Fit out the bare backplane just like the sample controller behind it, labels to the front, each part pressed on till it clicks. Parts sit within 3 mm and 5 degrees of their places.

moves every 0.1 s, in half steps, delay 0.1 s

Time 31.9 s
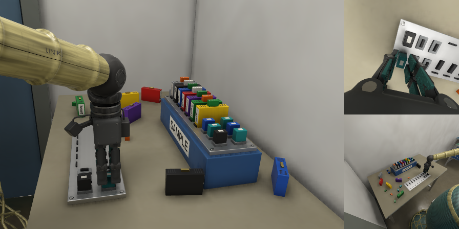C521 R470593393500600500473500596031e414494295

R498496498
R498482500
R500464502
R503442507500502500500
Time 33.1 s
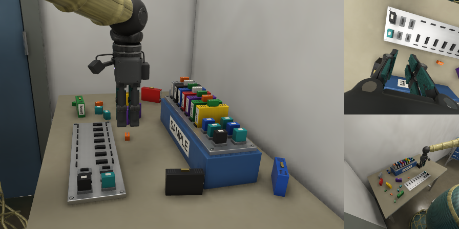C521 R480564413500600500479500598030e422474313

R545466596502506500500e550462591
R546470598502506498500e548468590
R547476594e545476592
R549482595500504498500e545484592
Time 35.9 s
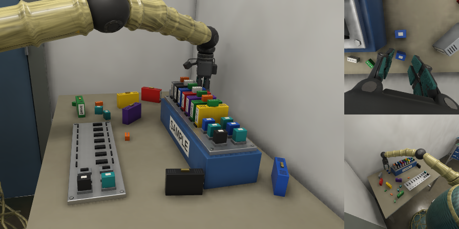C521 R538589532499600500504500600046e462506442

R501502496
hold
hold
R500514498
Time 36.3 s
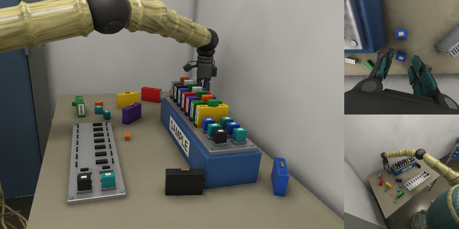C521 R538590532500600500504500600046e462506442

R500528498
R500536498
R500532498
R500524500
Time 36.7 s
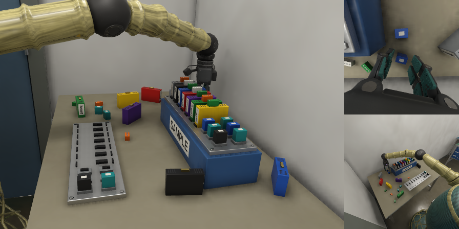C521 R538595532500600500504500600046e463509442

R500514502
R500506502
hold
R498500500500500500460
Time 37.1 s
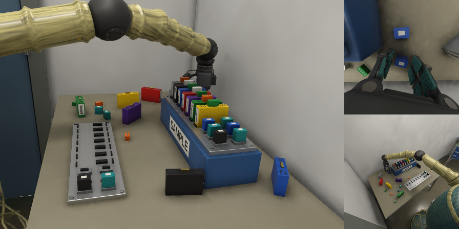C521 R538599532500600500504500600046e463511443

R500500500500500500460
R500500500500500500460e503506497
R500500500500500500471
R500498500
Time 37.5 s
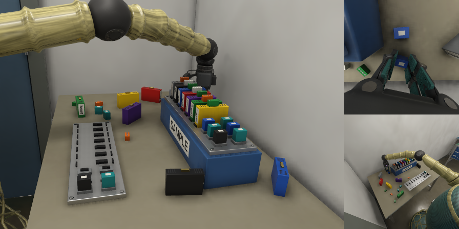C521 R538599532500600500504500600029e463511443

R498486502
R496472501
R498462500
R500464500
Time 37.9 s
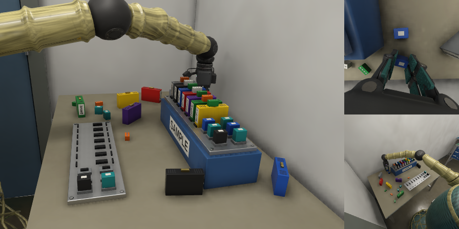C521 R538596532500600500504500600029e463509442

R500476500
hold
hold
hold
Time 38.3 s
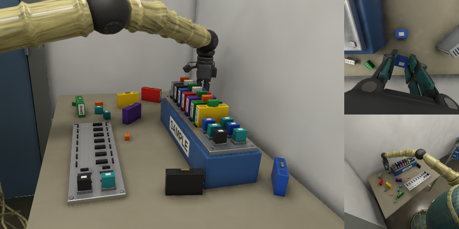C521 R538591532500600500504500600029e462506442

hold
hold
R500500498
hold
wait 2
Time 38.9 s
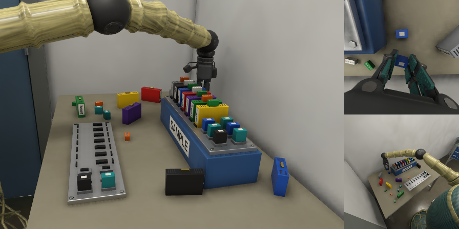C521 R538591531500600500504500600029e462507442

R500484500
R500464498500502500500
R495438493500504500500e495466485
R489418485500508500500e495450474
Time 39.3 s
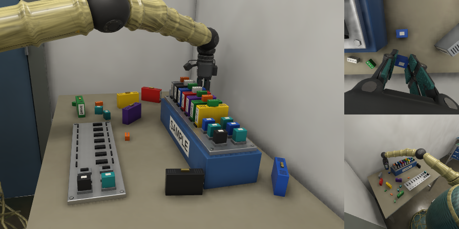C521 R538587531500600500505500600029e462504442

R485404474500512500500e492434463
R480404463500514500500e489426455
R474408451500514502500e486424442
R470416440500516502500e484424431
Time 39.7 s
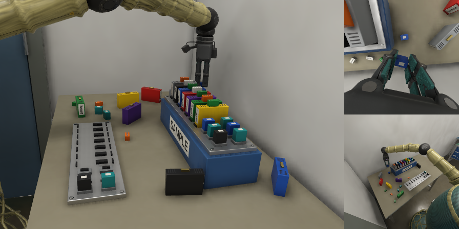C521 R536571527501600500511500599029e460491433

R464426433500520502500e482424422
R457438427500522502500e479428418
R454448418500522502500e476432413
R452460412500522502500e473436408
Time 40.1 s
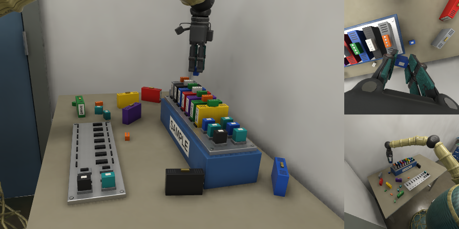C521 R527552512501600501526499596029e456474417

R450472409500524502500e471442408
R449486405500524502500e469450407
R450496403499524504500e467458409
R448502403497524503500e466464411
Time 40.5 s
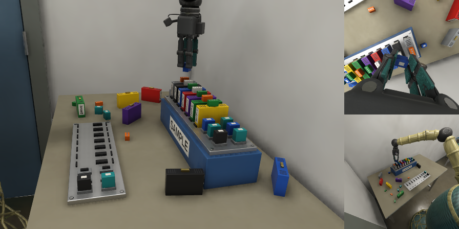C521 R517546492501600501543499590029e450460396

R447508406498524502500e464468414
R446510408500524502500e461470416
R444512408500524502500e457472417
R443514406500524502500e454476418
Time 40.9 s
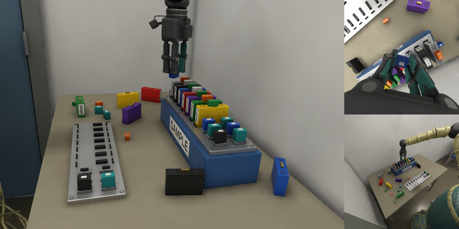C521 R506547472500600501558499581029e442453376

R445516406498524502500e456482421
R446518408498524502500e456484423
R448522409500522502500e455488425
R450526409500522502500e453492426
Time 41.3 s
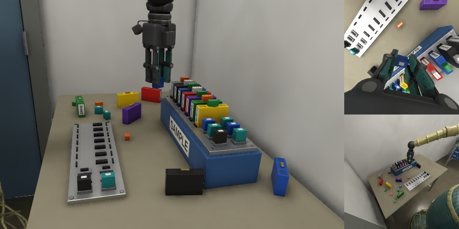C521 R494551451501600500572499569029e432448358

R451530407498524502500e454496429
R454534410498524502500e456500431
R456540412500522502500e457504435
R458544413500522500500e458508438
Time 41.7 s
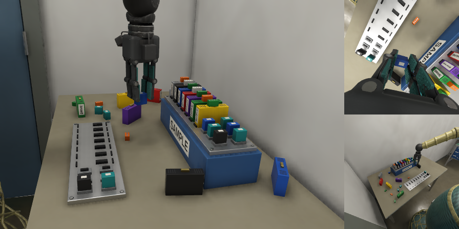C521 R483557431500600501583500556029e422447342

R457552417498524500500e463510443
R456558421498522502500e468512450
R460564430498520502500e476512460
R464566439498520500500e484512470
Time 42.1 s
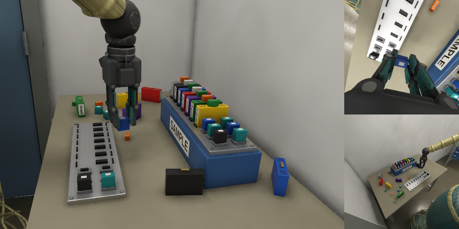C521 R474569413500600501591500541029e413450329

R471566455498516500500e497510485
R480564471500512500500e511512496
R488554487500508500500e519510506
R495544497500506500500e522508513
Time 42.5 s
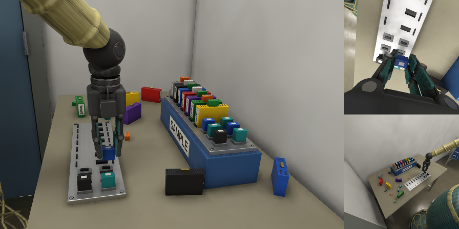C521 R468583402500600500596500529029e413453324

R498530500e518506512
R500518502e513504507
Re505502503
hold
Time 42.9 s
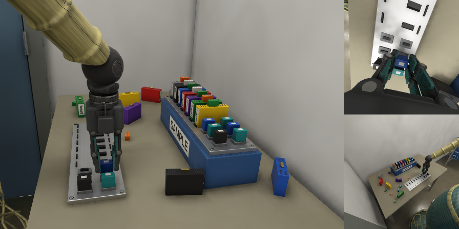C521 R467591402500600500596500527029e416454326

R500498502
hold
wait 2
R500504502
R500508502
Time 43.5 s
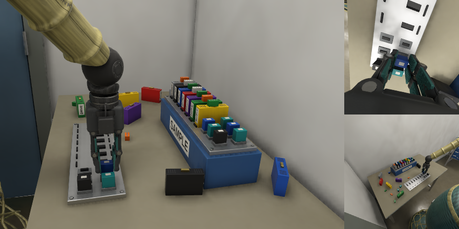C521 R467591402500600500596500527029e417454327

R500510502
R498510502
R498514500
R498518500e511506505
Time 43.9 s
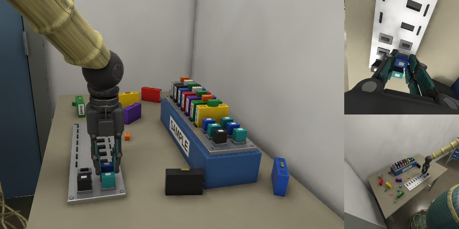C521 R467593402500600501596500527029e418454328

R498520500e512508503
R498518498e511508505
R498518498e509508504
R500518500e511508505
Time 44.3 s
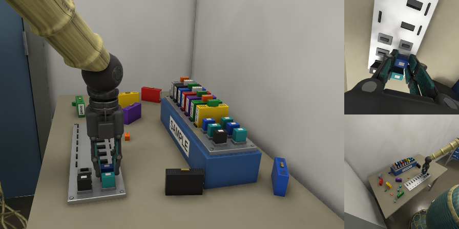C521 R467594402500600501596500527029e419455328

Re511506505
hold
R500516500
R500510500
R500504500500500500514
